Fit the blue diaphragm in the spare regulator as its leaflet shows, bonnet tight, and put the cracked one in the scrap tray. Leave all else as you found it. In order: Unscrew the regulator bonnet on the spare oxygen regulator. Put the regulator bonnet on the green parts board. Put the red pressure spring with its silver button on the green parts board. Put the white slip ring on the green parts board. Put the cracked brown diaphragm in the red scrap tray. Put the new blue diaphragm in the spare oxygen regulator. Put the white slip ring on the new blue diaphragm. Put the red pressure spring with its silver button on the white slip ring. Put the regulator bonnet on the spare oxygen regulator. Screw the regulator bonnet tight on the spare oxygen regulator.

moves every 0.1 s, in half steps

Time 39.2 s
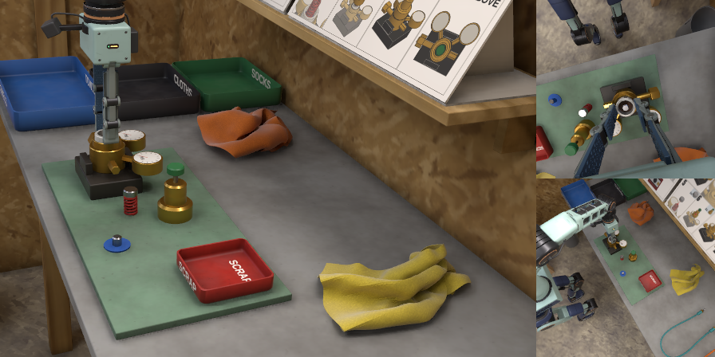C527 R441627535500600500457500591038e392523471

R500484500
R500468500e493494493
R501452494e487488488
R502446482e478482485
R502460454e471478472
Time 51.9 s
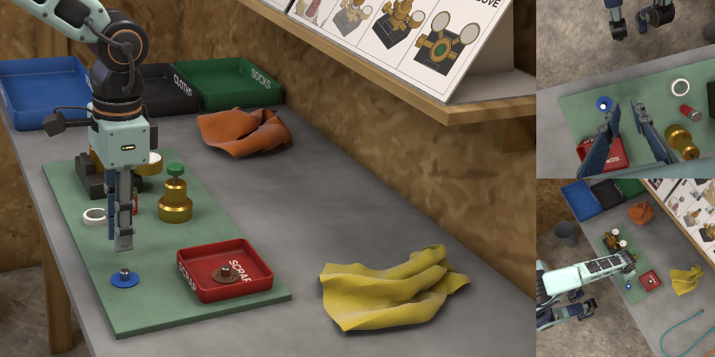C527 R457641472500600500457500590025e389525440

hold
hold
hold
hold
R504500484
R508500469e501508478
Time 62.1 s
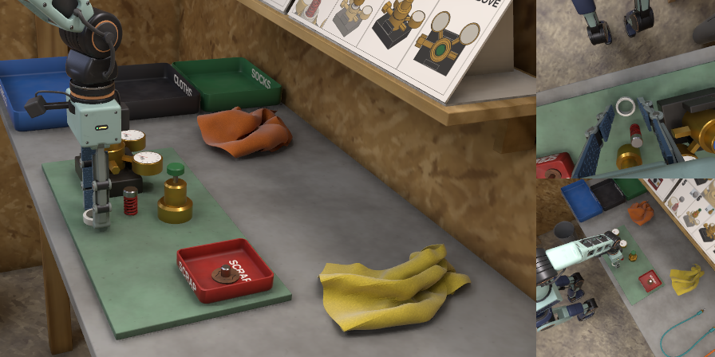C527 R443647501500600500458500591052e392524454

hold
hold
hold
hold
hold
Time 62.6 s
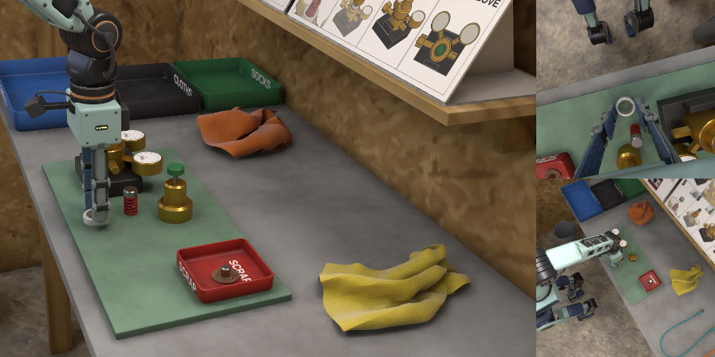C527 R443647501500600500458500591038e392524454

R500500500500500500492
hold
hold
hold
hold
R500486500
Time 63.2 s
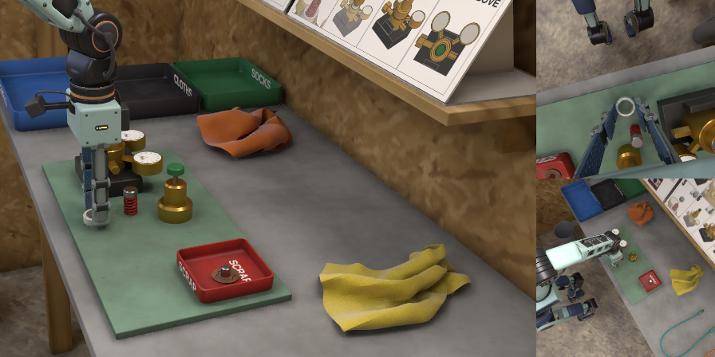C527 R443647501500600500458500591038e392524454

R500466500
R500438500
R500418502
R500406516
R499414536e472482511
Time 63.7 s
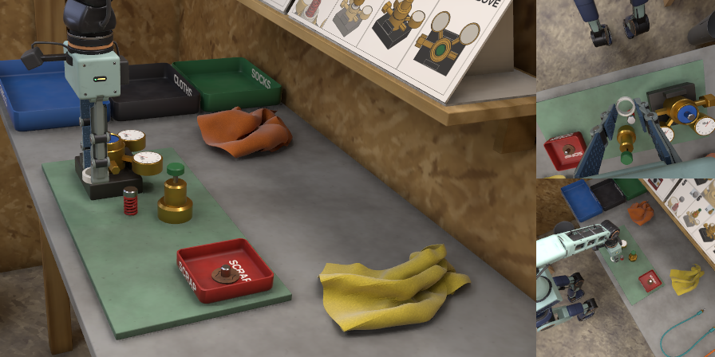C527 R443627504501600500458500591038e383517454

R498438562e497496520
R495462584
R495484600
R495498600
R497506588
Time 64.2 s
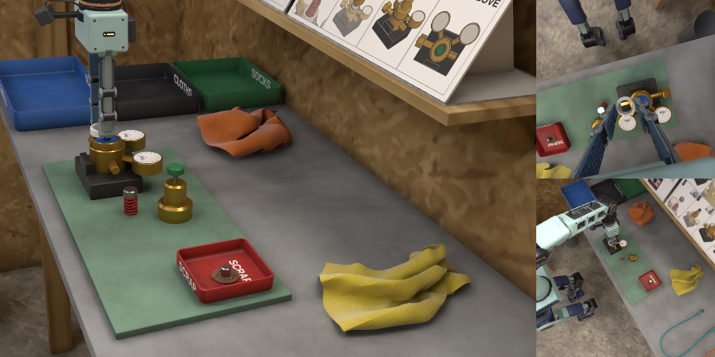C527 R442620527500600499458500591038e387519464

R497508570
R499510542
R500510514
hold
R500502500
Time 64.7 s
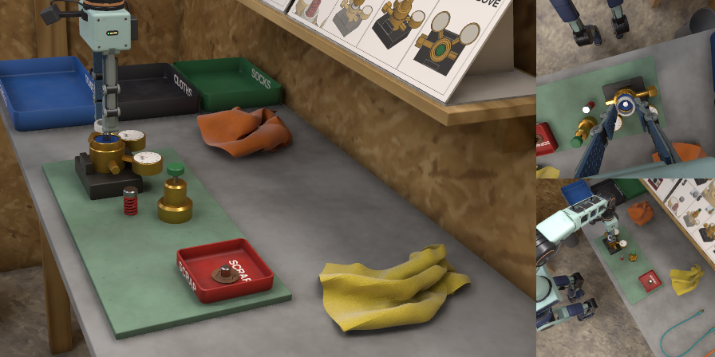C527 R441622535500600500458500591038e391522470

hold
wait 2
R500514500
R502526500e514510498
R502526500e514510498
R500516500e506506499
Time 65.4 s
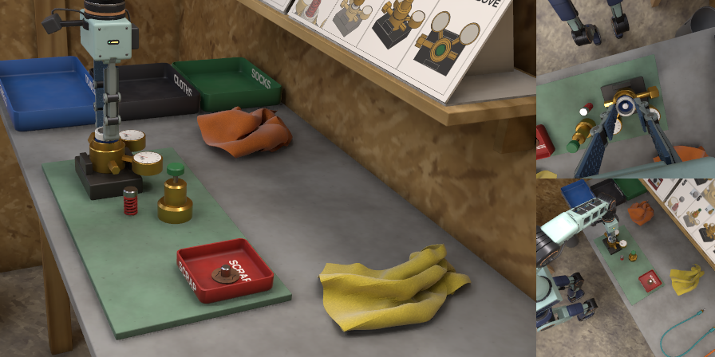C527 R442626535500600500458500591038e393523470

R498508500
hold
hold
R500502500500500500515
R500502500500500500513
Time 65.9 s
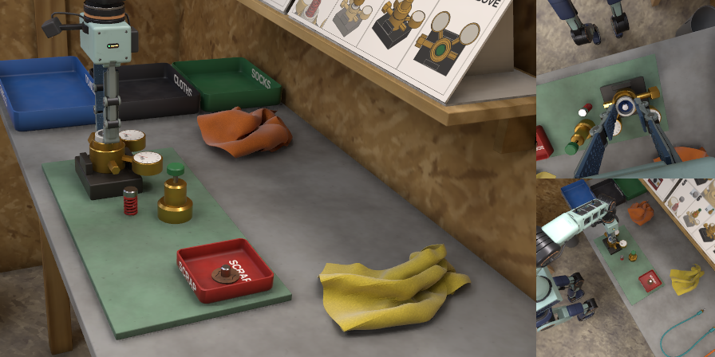C527 R441627535500600500458500591039e393524470

hold
hold
hold
hold
R500484498
R503468494
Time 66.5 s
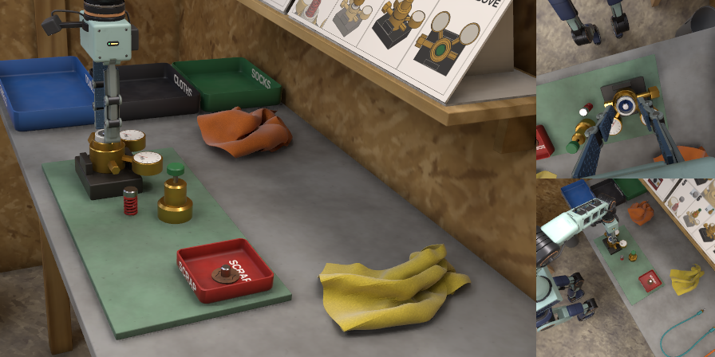C527 R441625535500600500458500591052e393523470

R516466470
R532474444500500500485
R543486419
R548498411e500502454
R543514417e508510457
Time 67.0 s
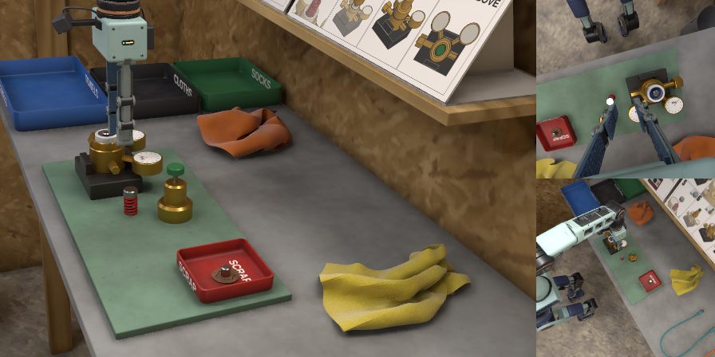C527 R451621516500600500458500591036e390521461

R538532428
R522554458
R508566483
R502550498
R500528500
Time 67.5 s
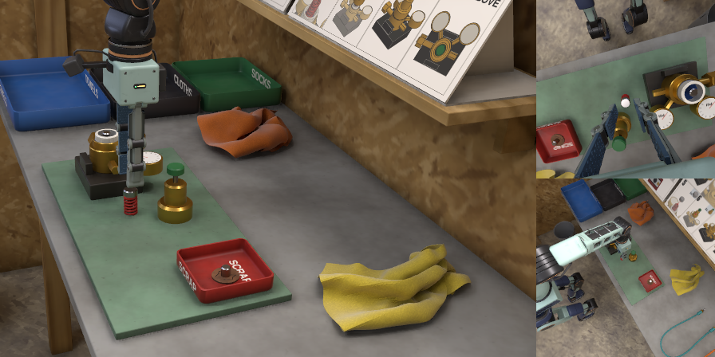C527 R455634509500600500458500591036e395526457

hold
hold
hold
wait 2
R500512500
R498524500
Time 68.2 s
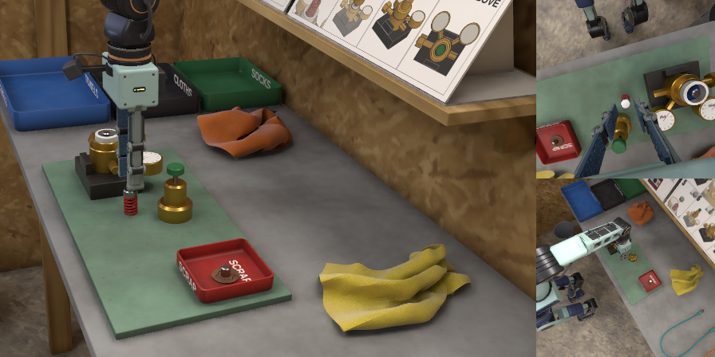C527 R455635509500600500458500591037e396526457

R498538500
R500542500
R500534500
R500520500
hold
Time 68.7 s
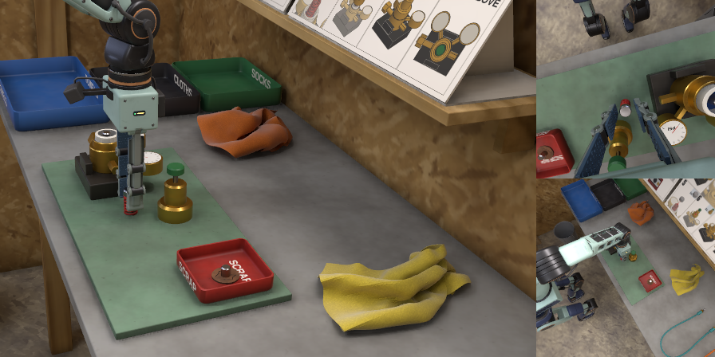C527 R455644509500600500458500591036e399530458

R500502500
hold
R500500500500500500479
hold
hold
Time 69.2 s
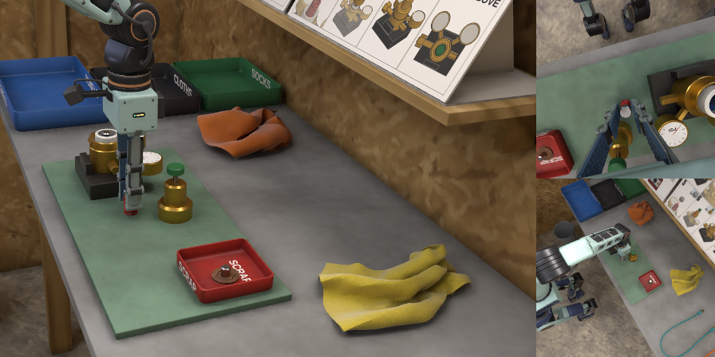C527 R455644509500600500458500591022e399530458

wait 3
R500500500500500500493
hold
hold
R500500500500500500504
hold
hold
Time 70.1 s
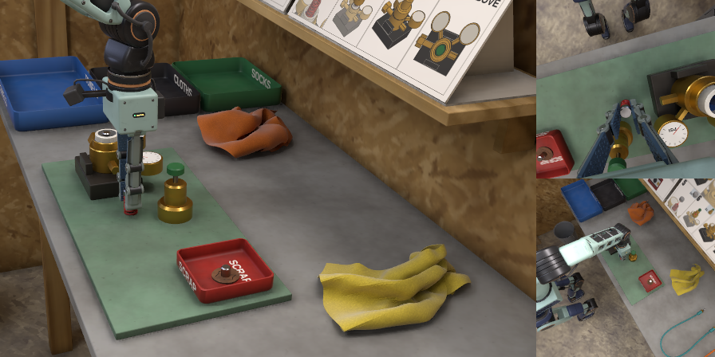C527 R455644509500600500458500591021e399530458

R500486500
R500468500e491490491
R500442500
R500422500
R495410509
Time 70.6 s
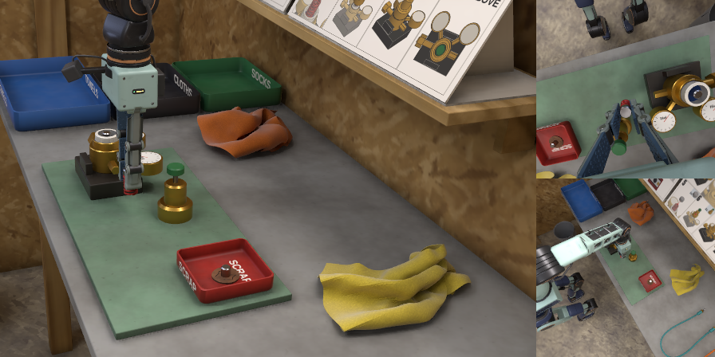C527 R455633509500600500458500591021e395525457

R489414523
R478432546
R465456568e486488526
R457478581e496496532
R457494581
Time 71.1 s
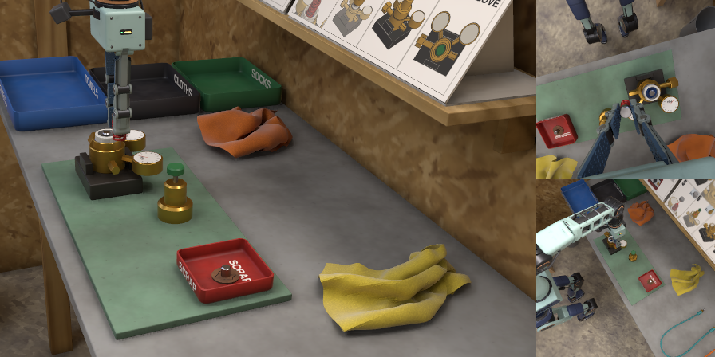C527 R448617523500600500458500591021e389520463

R462504572
R471508555
R484510530
R494510511
R500506502
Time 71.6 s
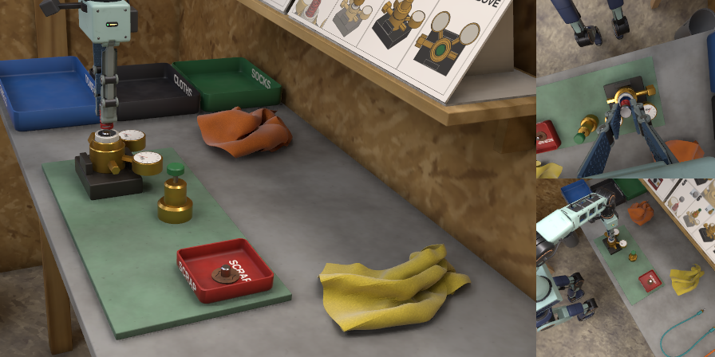C527 R441619535500600500458500591021e390521469

hold
hold
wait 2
R498506500
R498514500
R498518500
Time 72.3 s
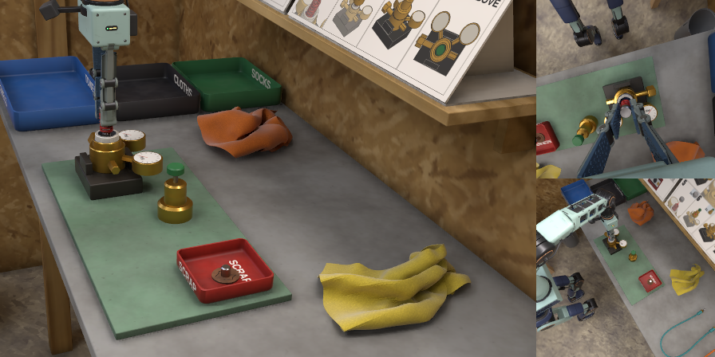C527 R441621535500600500458500591021e391521469

R500516500
R500514500
R500512500
R500508500
hold
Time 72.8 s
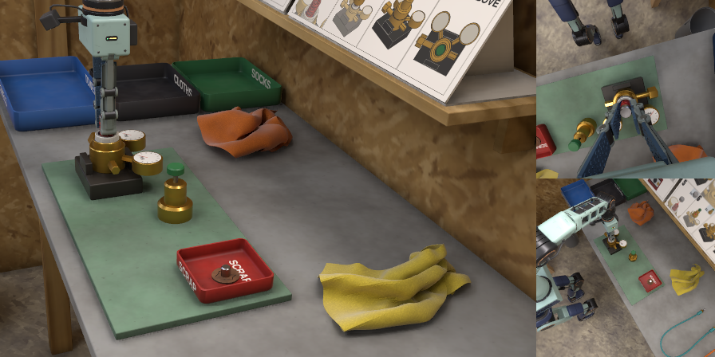C527 R441624535500600500458500591021e392522470

hold
R500500500500500500515
hold
hold
hold
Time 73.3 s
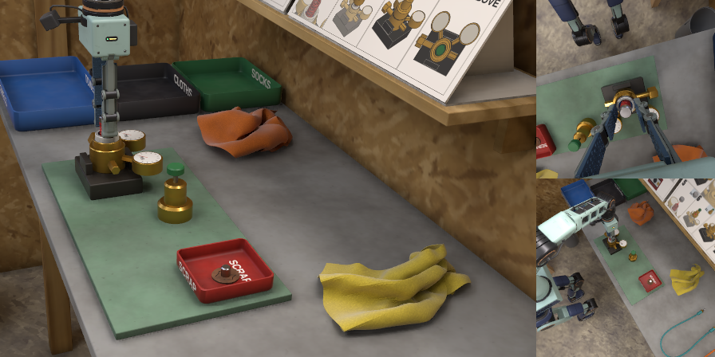C527 R441624535500600500458500591036e392522470

hold
hold
R500486500500462500500
R502470498500422500500e509506475
R504454497502410500500e510506469
R511448491502410500534e508506471
